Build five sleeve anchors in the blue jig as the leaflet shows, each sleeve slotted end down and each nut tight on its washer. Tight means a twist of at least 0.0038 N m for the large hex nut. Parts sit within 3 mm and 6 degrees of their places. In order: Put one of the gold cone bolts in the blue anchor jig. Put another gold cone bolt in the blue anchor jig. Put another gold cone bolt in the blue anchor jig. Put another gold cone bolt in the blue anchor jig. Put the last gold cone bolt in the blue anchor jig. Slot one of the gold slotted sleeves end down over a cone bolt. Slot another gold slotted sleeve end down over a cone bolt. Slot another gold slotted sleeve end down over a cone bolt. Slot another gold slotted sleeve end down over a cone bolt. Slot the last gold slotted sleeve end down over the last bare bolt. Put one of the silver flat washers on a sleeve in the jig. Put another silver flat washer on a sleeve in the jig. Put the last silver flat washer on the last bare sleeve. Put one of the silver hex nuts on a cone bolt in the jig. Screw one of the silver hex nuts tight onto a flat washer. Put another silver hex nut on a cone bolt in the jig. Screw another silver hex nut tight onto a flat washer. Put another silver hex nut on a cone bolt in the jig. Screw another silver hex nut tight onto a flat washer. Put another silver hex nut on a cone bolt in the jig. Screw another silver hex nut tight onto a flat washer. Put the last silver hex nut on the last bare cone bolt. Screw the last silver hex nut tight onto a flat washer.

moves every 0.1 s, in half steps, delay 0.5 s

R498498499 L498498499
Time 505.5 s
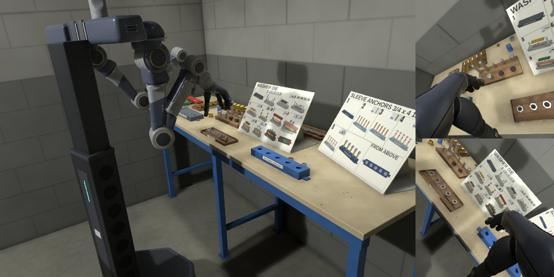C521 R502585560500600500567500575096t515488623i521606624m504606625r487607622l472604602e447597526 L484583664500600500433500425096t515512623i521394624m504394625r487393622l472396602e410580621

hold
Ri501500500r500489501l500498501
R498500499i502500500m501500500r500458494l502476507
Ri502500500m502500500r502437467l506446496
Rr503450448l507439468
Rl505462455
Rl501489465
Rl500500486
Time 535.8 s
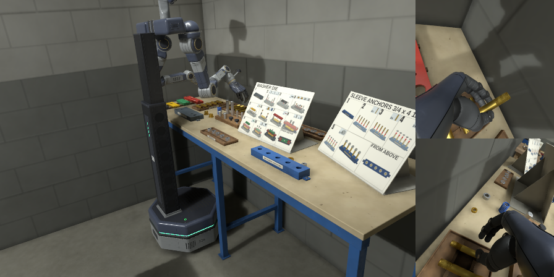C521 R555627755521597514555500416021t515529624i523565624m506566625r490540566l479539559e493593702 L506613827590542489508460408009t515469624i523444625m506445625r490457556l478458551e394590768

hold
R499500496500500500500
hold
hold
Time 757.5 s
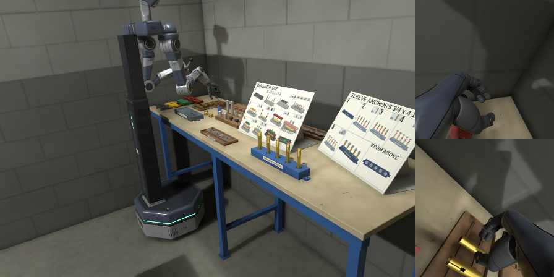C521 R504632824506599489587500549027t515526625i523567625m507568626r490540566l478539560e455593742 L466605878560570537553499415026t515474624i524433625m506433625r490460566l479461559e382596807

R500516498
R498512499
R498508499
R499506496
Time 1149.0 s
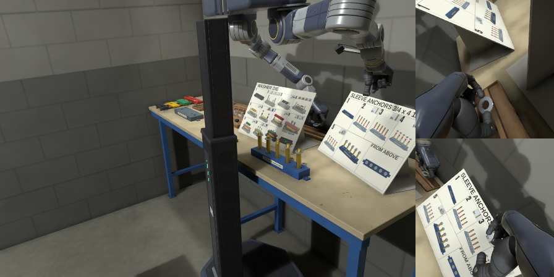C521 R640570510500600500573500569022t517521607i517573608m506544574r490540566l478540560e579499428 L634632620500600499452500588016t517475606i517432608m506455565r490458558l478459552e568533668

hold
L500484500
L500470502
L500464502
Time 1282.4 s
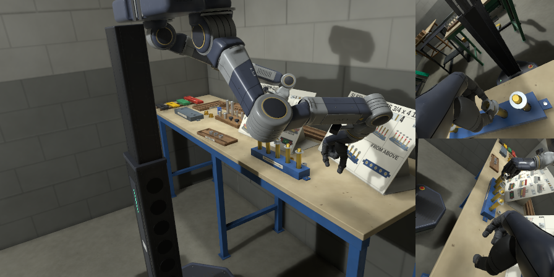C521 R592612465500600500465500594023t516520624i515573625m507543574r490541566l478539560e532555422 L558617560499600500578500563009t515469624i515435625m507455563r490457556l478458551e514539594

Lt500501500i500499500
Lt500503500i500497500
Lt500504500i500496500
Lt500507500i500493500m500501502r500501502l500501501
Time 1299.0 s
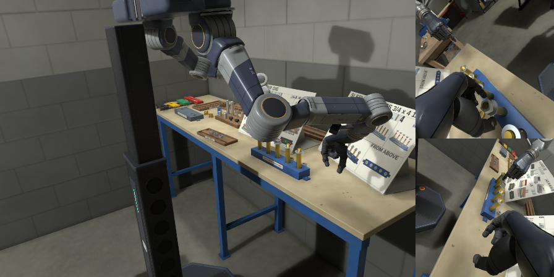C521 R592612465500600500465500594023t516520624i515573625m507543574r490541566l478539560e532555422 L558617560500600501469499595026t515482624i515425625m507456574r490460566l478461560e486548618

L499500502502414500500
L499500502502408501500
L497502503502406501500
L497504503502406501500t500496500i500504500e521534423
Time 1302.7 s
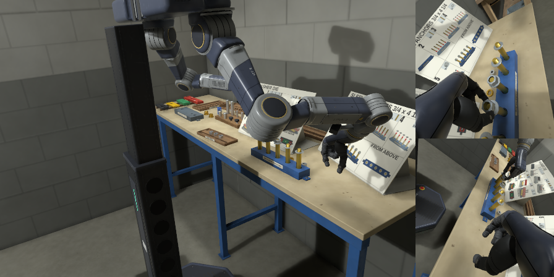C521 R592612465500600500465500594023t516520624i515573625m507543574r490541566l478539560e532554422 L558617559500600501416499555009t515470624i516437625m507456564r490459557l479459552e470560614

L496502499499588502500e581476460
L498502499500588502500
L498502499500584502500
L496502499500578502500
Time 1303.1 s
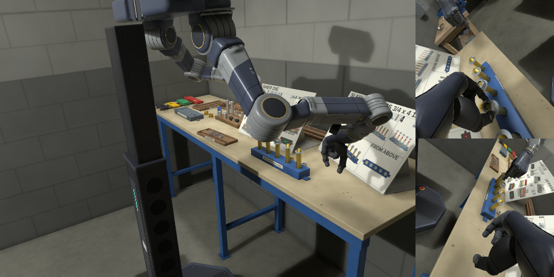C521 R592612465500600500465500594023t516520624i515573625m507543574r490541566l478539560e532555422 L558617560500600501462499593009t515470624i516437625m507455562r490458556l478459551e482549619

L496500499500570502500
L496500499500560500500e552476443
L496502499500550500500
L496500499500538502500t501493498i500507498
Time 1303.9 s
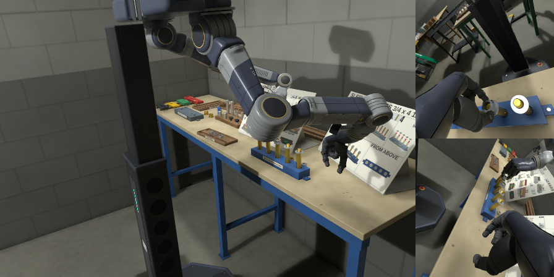C521 R592612465500600500465500594023t516520624i515573625m507543574r490541566l478539560e532554422 L558617560501600500570500572009t515470624i516437625m507455562r490458556l478459551e511540599

Lt500506500i500494500m500501502r500501501l500501501
Lt500509500i499491500m500501506r500501502l501502503
Lm500501508r500501506l500502505
Lm500501507
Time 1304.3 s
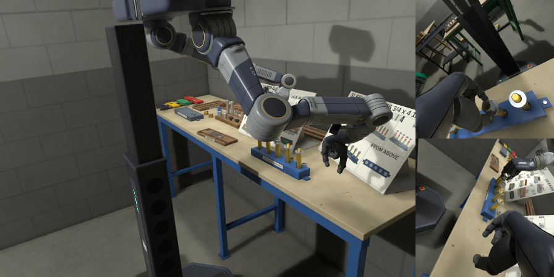C521 R592613465500600500465500594023t516520624i515573625m507543574r490541566l478539560e532554422 L558617560500600500578500562012t515472624i516435626m507455562r490458556l478459551e514539594

Lm499500505l500500502
Lm499500504r500500502l501500502
Lr500500502
L498498500500490500500l500500502
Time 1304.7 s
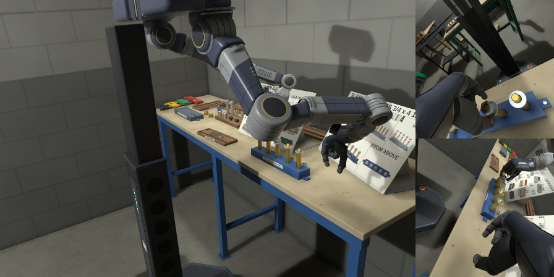C521 R592612465500600500465500594023t516520624i515573625m507543574r490541566l478539560e532554422 L558617559500600500578500562022t515479624i515427626m507456566r490459558l479460553e514539593

L498498500502466500500r500500502l500500502
L496498501502440500500e460516557
L494498501500422498500r500500502
L494498501500412498500l500500501e426528569
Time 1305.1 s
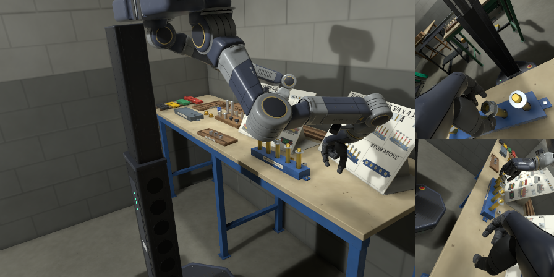C521 R592612465500600500465500594023t516520624i515573625m507543574r490541566l478539560e532554422 L558617559500600500578500562026t515482624i515424626m506457574r490459563l479461557e514539593

L496498501500408498500
L496500501498404499500e416528553
L498500499498402500500
L498498499500404500500
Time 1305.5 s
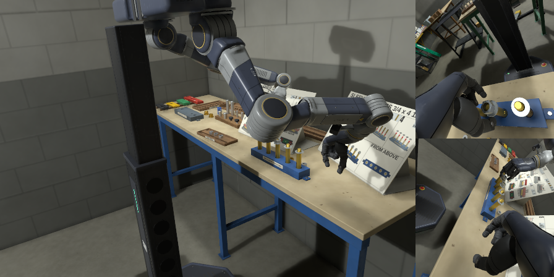C521 R592613465500600500465500594023t516520624i515573625m507543574r490541566l478539560e532555422 L558617559500600501554499584026t515482624i515424626m506457574r490459565l479461559e509541600

L496498499500412500500e429532512
L496498501500418498500
L498500499500420498500e449540485
L498500499500420500500
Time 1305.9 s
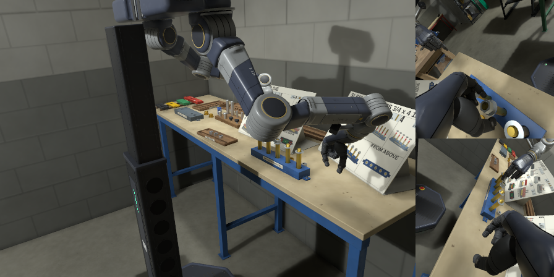C521 R592612465500600500465500594023t516520624i515573625m507543574r490541566l478539560e532554422 L558617560500600501485499599026t515482624i515424626m506457574r490459566l479461560e491547614

L498500500500418500500
L500498502502414500500
L499500502502410500500
L499502502502406501500
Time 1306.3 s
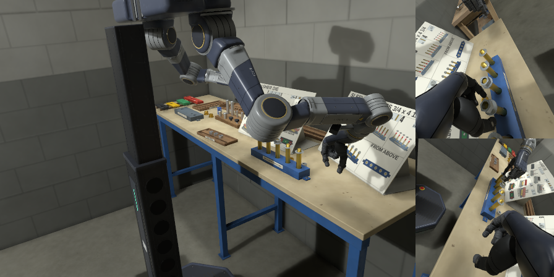C521 R592612465500600500465500594023t516520624i515573625m507543574r490541566l478539560e532555422 L558617560500600501427499568026t515482624i515424626m506457574r490459566l479461560e476553618

L497502503502406501500t500496500i500505500e523532423
L495504503502414501500r500500499
L495504503502428501500t501491499i501509499m500500498r500500497l500500498
L494504501502460501500t500499500i500503500m500499500r500501500l501500500
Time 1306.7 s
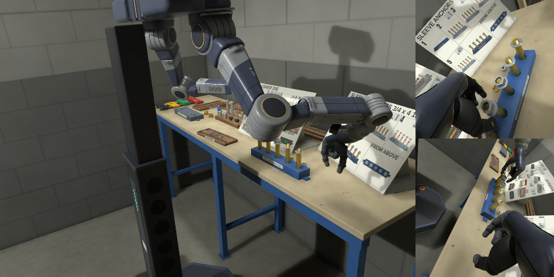C521 R592612465500600500465500594023t516520624i515573625m507543574r490541566l478539560e532555422 L558617559500600499401500511026t515482624i515424626m506457574r490459566l479461560e466567606

L496500501502488500500t500495499i500506499m500500499r499500500l500500499
L494500501t500502500i499498500m500500502r500500502l500500501
Lm500500501r500500501
Lt500498501i500503501
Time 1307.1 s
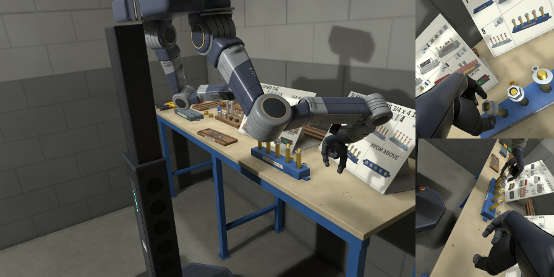C521 R592613465500600500465500594023t516520624i515573625m507543574r490541566l478539560e532554422 L559617559500600500415500447021t515479624i515428626m506457574r490459566l479461560e468575589

Li500504500
Lt500496500i500506500
Lt500495500i500507500
Lt500495500
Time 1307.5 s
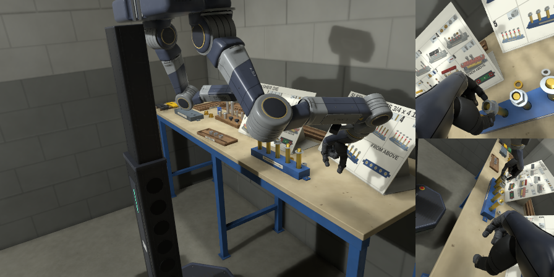C521 R592612465500600500465501594023t516520624i515573625m507543574r490541566l478539560e532555422 L558617559500600500422501438016t515475624i515431625m506457574r490460566l479461559e472575587

Lt500499500i500502499
Lt500495499i501506498m500500499r500500499l500500499
Lt501491497i502510496m500500497r500500497l500500497
L498500500500504500500t501488496i502512496l501500497
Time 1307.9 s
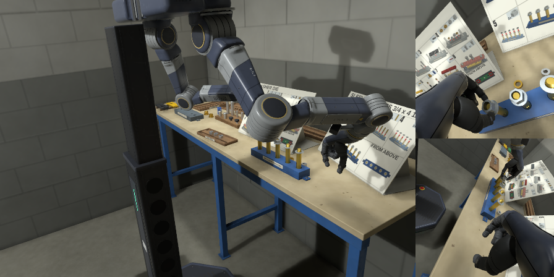C521 R592613465500600500465500594023t516520624i515573625m507543574r490541566l478539560e532555422 L558617559500600501422500438012t515473624i515435626m506457574r490460566l479461560e472575587

L498500500500520500500m500500497r500500497e488500511
L496500501500540500500t501487497m500500497r500500497l501499498
L496500501500558500500m500500497r500500497l500500498
L496500501498570500500t501488497m500500497r500500497l500500498e465492537
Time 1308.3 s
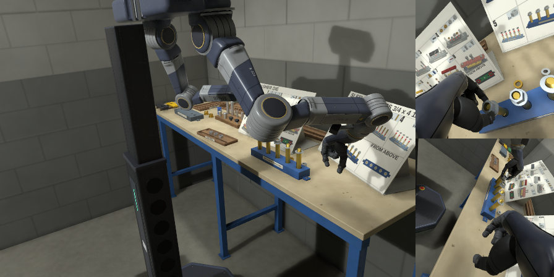C521 R592612465500600500465500594023t516520624i515573625m507543574r490541566l479539560e532555422 L558617559500600501422500438010t515472625i515437626m506456574r490460566l479461559e472575587

L496500501498578500500m500500497r500500497l500500498
L497500503500584500500e500460580
L498502500500586500500m500500497r500499498l500499498
L496502501498586500500
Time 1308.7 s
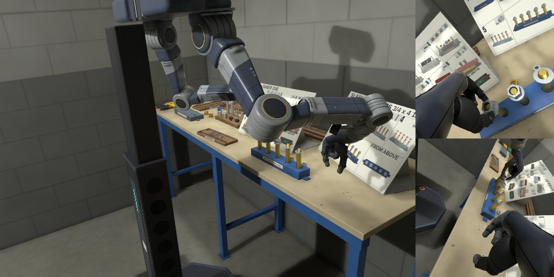C521 R592613465500600500465500594023t516520624i515573625m507543574r490541566l478539560e532555422 L558617559500600501410500456009t515471624i516438625m506456570r490460562l479460556e468576589

L494502501499584502500
L497502503500582502500m500499498r499499498l500499499
L499502502500580500500
L499500502498580500500
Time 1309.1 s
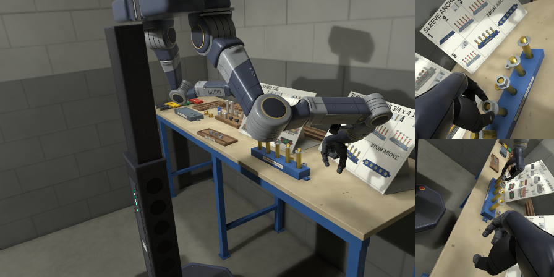C521 R592612465500600500465500594023t516520624i515573625m507543574r490541566l478539560e532555422 L558617559500600501403500524009t515471624i516438625m506456566r490460558l479460553e465568606

L498500500499582502500r500498499l500499499
L498500499499584502500
L498500499498586500500
L496500499498588500500e583474458
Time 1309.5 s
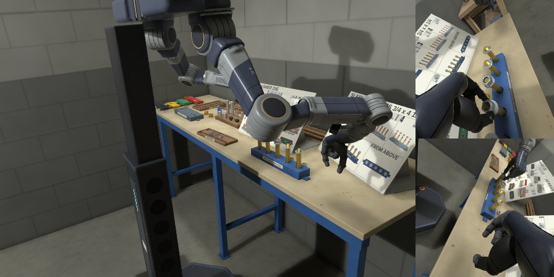C521 R592612465500600500465501594023t516520624i515573625m507543574r490541566l478539560e532555422 L558617559500600502430499572010t515471624i516438625m506456564r490459557l479459552e474555618

L496500499500586502500
L498500499500584502500
L498500499500576502500
L496500499500566500500
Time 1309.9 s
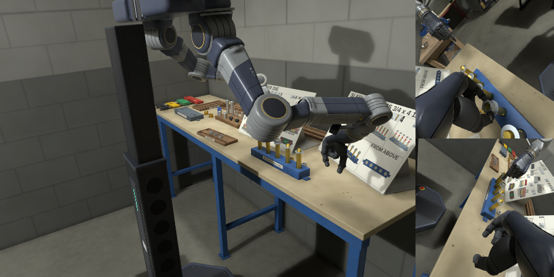C521 R592612465500600500465501594023t516520624i515573625m507543574r490541566l478539560e532555422 L558617560500600500494500600010t515471624i516438625m506455563r490457556l478458551e491548614

L496500499500554500500e547478448
L496500499502546501500t501490498i501510498
L496498501502528501500t501496499i501504499
Lt500501500i500499500
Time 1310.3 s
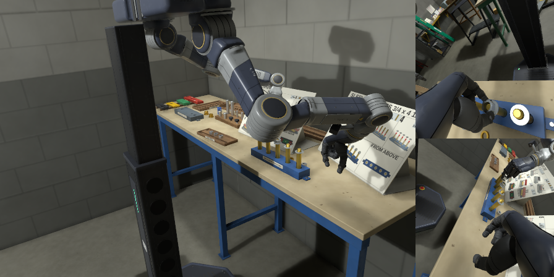C521 R592612465500600500465500594023t516520624i515573625m507543574r490541566l478539560e532555422 L558617560500600500547500588009t515471624i516438625m506455563r490457556l478458551e504544606

Lt500502500i500498500
L496500499500502500500t500503500i500497500
Lt500504500i500497500
Lt500508500i500491500m500501504r500502504l500502503
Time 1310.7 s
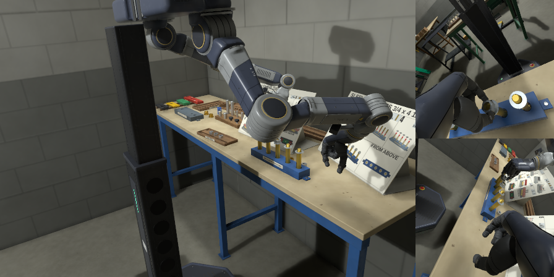C521 R592612465500600500465500594023t516520624i515573625m507543574r490541566l478539560e532555422 L558617559500600500577500564010t515471624i515437625m506455563r490457556l478458551e513539595

Lm500502507l500501503
Li500494500m500502507r500502507l501502506
Lm500500506l501501503
Lm500499505
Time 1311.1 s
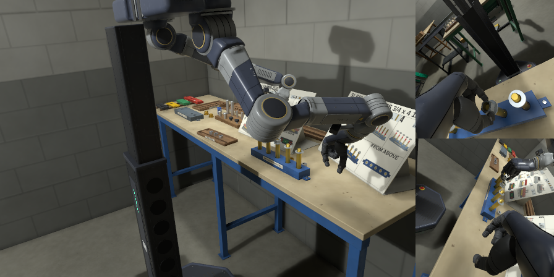C521 R592612465500600500465500594023t516520624i515573625m507543574r490541566l478539560e532555422 L558618560500600500578500562014t515474624i516434625m506455563r490457556l478458551e514539594

Lr500500502l500500502
L496498501500498500500r500500502
L496498501500478500500r500500502
L496498501500452500500r500500502l500500502
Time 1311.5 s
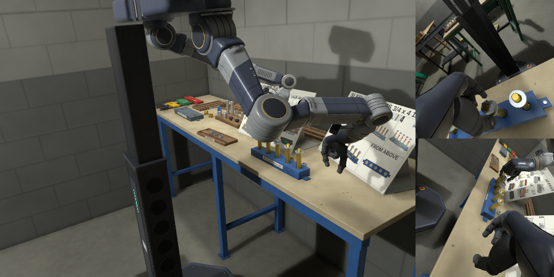C521 R592612465500600500465500594023t516520624i515573625m507543574r490541566l478539560e532555422 L558618559500600500578500562024t515481624i515426626m506457571r490459562l479460556e514539593

L494498501500430500500e449520561
L494498501500416498500
L494498501500408498500
L496498501500406500500e417528556
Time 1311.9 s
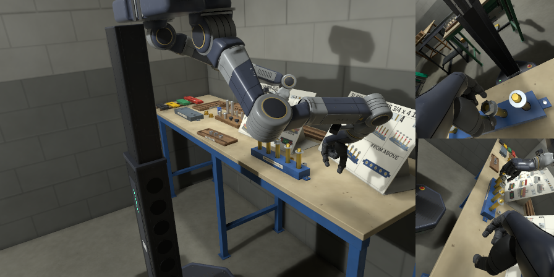C521 R592613465500600500465500594023t516520624i515573625m507543574r490541566l478539560e532555422 L558617559500600500574500568025t515481624i515425626m506456574r490460565l478460558e513540595

L498498500500404500500
L498500499500402500500
L498500499500410498500e432514526
L498498499500420498500
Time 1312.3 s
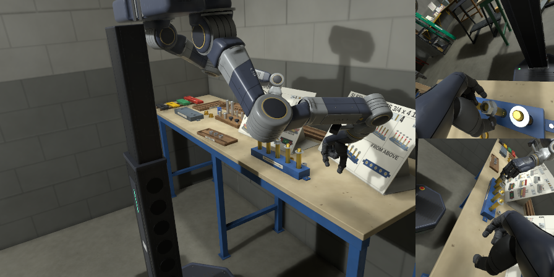C521 R592612465500600500465500594023t516520624i515573625m507543574r490541566l478539560e532555422 L558617560500600501521499598025t515481624i515425626m506456574r490460566l478460559e498546610

L496498501500424500500
L496500499500426500500
L498500499500426498500
L498500499500422500500
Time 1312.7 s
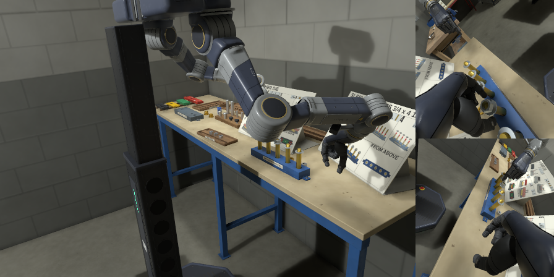C521 R592612465500600500465500594023t516520624i515573625m507543574r490541566l478539560e532555422 L558617560499600501459499591025t515481624i515425626m506456574r490460566l478460559e484550617

L500498502500416500500
L499500504502410500500
L497502503502406500500
L497502503502406501500t500499500i499501500e520538419
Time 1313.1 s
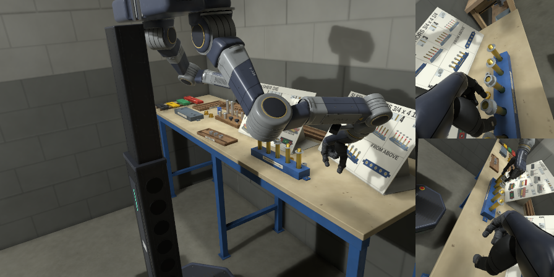C521 R592613465500600500465500594023t516520624i515573625m507543574r490541566l478539560e532554422 L558617559500600500412500548025t515481624i515425626m506456574r490460566l478460559e471557616

L495504503502414501500t500495499i500505499m500500499r500500499
L497502503502432501500t500496500i500504500m500500501r500501500
L497502503502464501500t500496500i500504500m500501500r500500499
L494500501t500502500i500499500m500500501r500500501
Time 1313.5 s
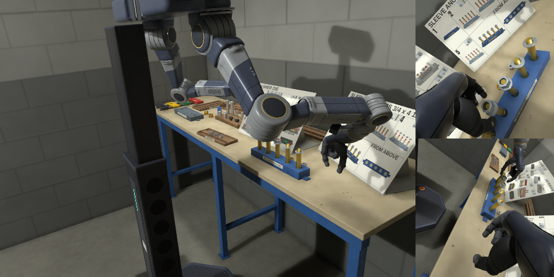C521 R592612465500600500465500594023t516520624i515573625m507543574r490541566l478539560e532554422 L558617559500600499400500492025t515481624i515425626m506456574r490460566l478460559e465570602

L494500501500498500500t500500501i499500500
hold
L496500501t500499500
Lt500494500i500505500
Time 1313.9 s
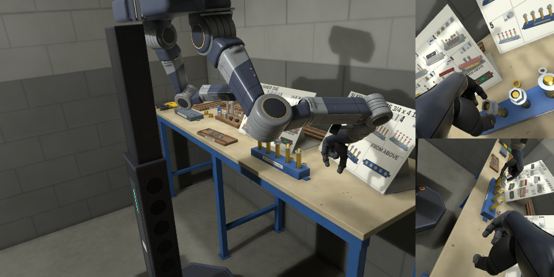C521 R592613465500600500465500594023t516520624i515573625m507543574r490541566l478539560e532555422 L558617559500600500421500439020t515478624i515429625m506457574r490460566l478460559e471575589

Lt500494500r500500499
Lt500495500i500506500
Lt500495500i500506500
Lt500495500i501506500
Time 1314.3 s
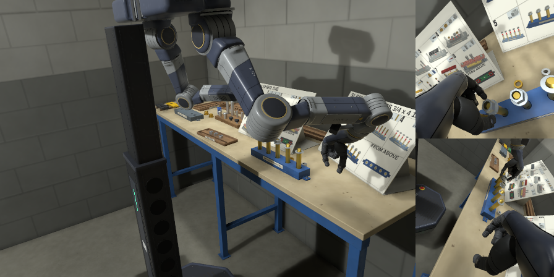C521 R592612465500600500465500594023t516520624i515573625m507543574r490541566l478539560e532555422 L558617560500600500422500438020t515478625i515429625m506457574r490460567l478460559e472575588

Lt500499499i500502499
Lt500495498i501506498m500500499
Lt501491497i502510497m500500497r500500497l501500498
L498500500500506500500t501488497i502512497
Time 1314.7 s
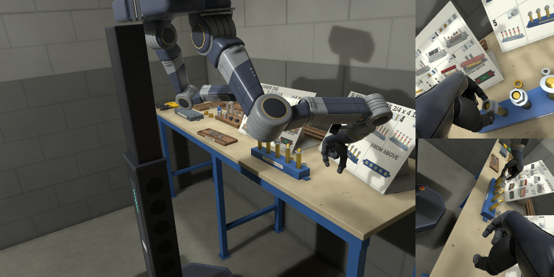C521 R592613465500600500465500594023t516520624i515573625m507543574r490541566l478539560e532555422 L558617560500600500422500438012t515472625i515434626m506457574r490460566l478460559e472575588

L498500500500524500500m500500497r500500497l501500497e487498513
L496500501500542500500m500500497r500500497
L494500501500558500500m500500497l500500498
L496500499500570500500m500500497r500500497l500500498e469488542
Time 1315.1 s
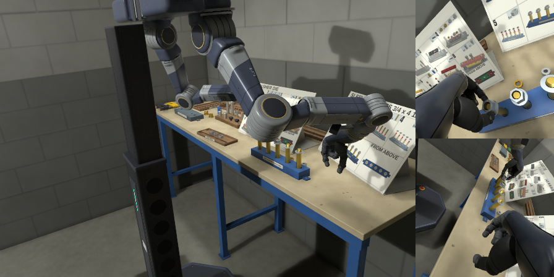C521 R592612465500600500465500594023t516520624i515573625m507543574r490541566l478539560e532555422 L558617560500600500422500438010t515471624i515436625m506456574r490460566l478460559e472575588

L498500499500578500500
L497500503500584500500m500500497r500499497l500499498e505454585
L496502501498586500500
L496502501499586502500m500500497r500499498l500499498
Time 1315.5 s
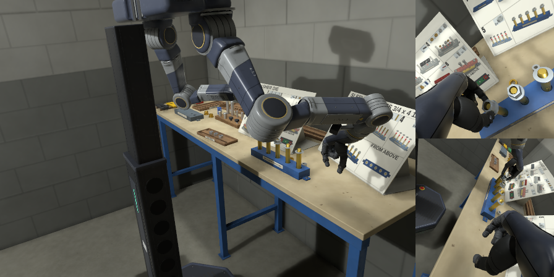C521 R592612465500600500465500594023t516520624i515573625m507543574r490541566l478539560e532554422 L558617560500600501407500464009t515471624i516437625m507456570r490460561l479460556e466575591

L497502503499582502500
L497502503498576500500t502488497m500499497r499499498l500499498
L497500503500574500500
L499500502500574502500
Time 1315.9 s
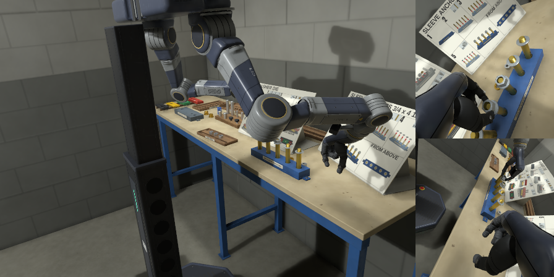C521 R592613465500600500465500594023t516520624i515573625m507543574r490541566l478539560e532555422 L558617559500600501403500526009t515471624i516437625m507456566r490459558l479459553e466566608

L498502500499578502500r500498499
L498502499498584500500
L496500499498588500500
L496500499500588502500e582478456
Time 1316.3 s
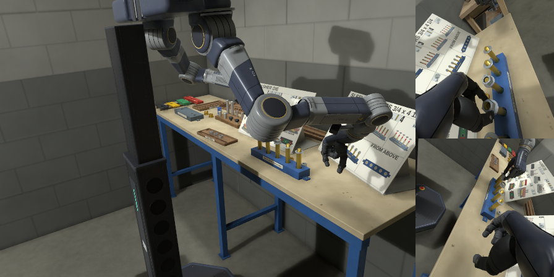C521 R592612465500600500465500594023t516520624i515573625m507543574r490541566l478539560e532555422 L558617560500600501429499571009t515470624i515437625m507456563r490458557l478458552e475553619

L498500499500586502500
L498500499500584502500
L495500497500578502500e571474436
L496500499500568502500
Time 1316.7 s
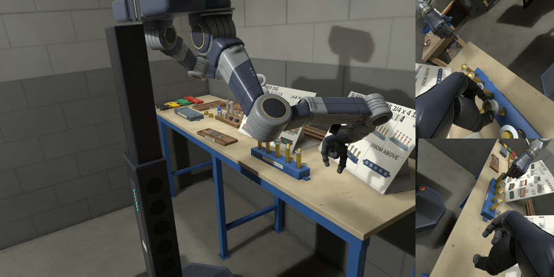C521 R592612465500600500465500594023t516520624i515573625m507543574r490541566l478539560e532555422 L558617560500600501482499598009t516470624i515437625m507455563r490457555l478458551e486548617

L496500499500556502500
L496500499500548500500t501490497i501510497
L496500499500532500500t501495499i501505499
L496500499502514501500t500501500i501500500
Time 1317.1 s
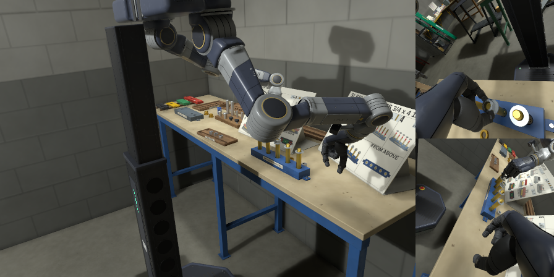C521 R592613465500600500465500594023t516520624i515573625m507543574r490541566l478539560e532555422 L558618560500600500551500586009t516470624i515437625m507455563r490457555l478458551e507542604

Lt500502500i500498500
Lt500503500i500497500
Lt500503500i499496500
L496498499t500508500i500492500m500501503r500502502l500501502
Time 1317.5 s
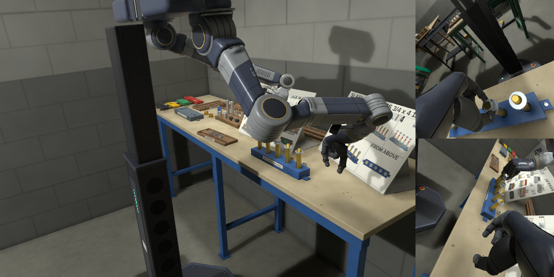C521 R592612465500600500465500594023t516520624i515573625m507543574r490541566l478539560e532555422 L558618560501600499576500565009t516470624i515437625m507455563r490457555l478458551e513539596

Lt500508500i500492500m500501506r500501504l501502503
Lm500500507r500502507l501502506
Lm500500506l500501503
Lm500500505r500501503
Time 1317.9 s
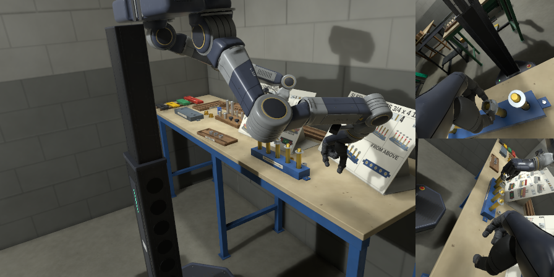C521 R592612465500600500465500594023t516520624i515573625m507543574r490541566l478539560e532555422 L558618560500600500578500562013t515473624i515434626m507455563r490457555l478458551e514539594

Lm500501504r500500502l500500502
Lr500500502
L496498501500484500500r500500502
L496498501500456500500r500500502l500500502e474506539
